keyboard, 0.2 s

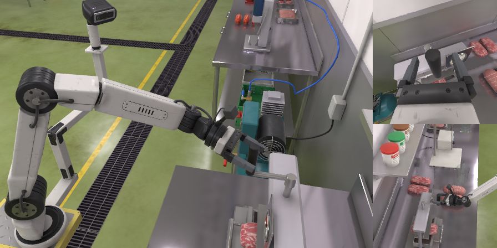R 163 499 532, 85 26 -46, -48 0 -88, 68. Camera 1772, 0 60 80, 100 0 0

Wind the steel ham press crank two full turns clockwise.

> w1
